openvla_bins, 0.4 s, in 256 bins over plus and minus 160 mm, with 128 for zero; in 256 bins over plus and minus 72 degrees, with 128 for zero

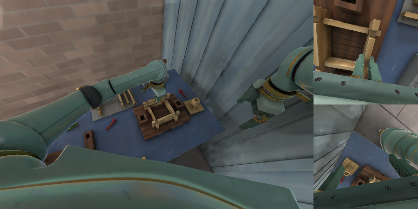R 328 31 401, 0 54 84, -34 79 -51, 110. L 1 -33 620, 0 55 84, -42 -76 50, 11. Base. Camera 614, 0 -55 -84

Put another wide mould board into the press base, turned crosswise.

128 128 128 128 128 128 255 128 132 135 128 128 128 1 128 128 128
